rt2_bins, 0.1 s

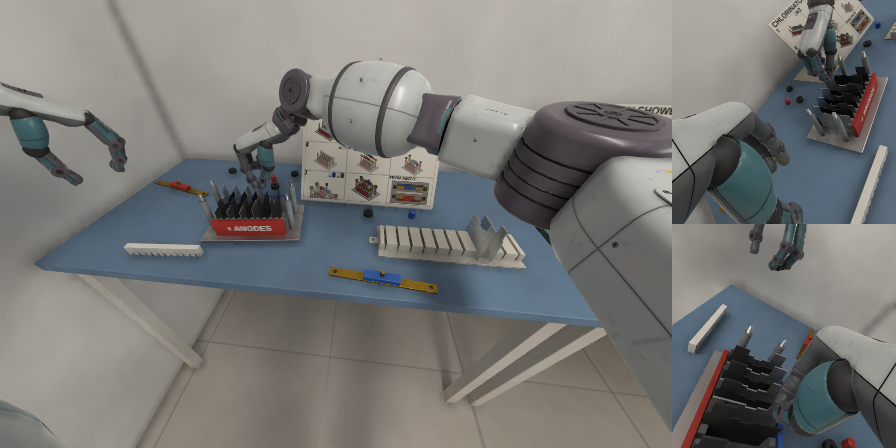R 673 421 116, -7 11 -99, -14 98 12, 0, tips 21 52 153, 25 67 154, 9 56 78. L 470 661 206, 0 0 -100, -97 26 0, 50, tips 22 -23 153, 30 -93 154, 6 -93 154. Camera 255 31 424, 71 28 -65, 37 -93 0

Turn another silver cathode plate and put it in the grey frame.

0 128 128 126 128 128 128 255 128 128 128 128 128 128 128 128 128 128 128 128 128 128 128 147 128 128 128 128 128 128 128 128 128
